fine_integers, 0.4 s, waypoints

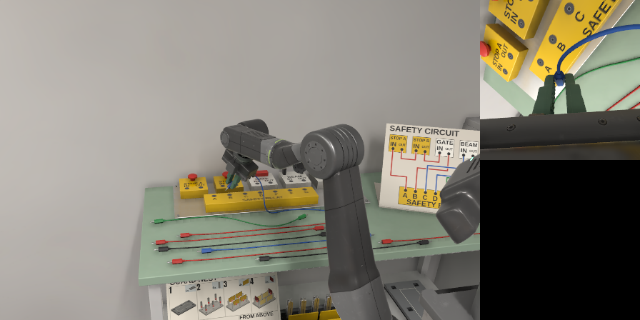R 654 213 962, 37 21 -90, -72 -55 -43, 13. Base. Camera -498 411 1575, 89 -17 -41, -18 -98 2
65416,21341,96204,-24615,12346,-3493,1262,0,0,0

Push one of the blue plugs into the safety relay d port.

67686,16497,96129,-27201,7901,-7064,22,24,-19,6
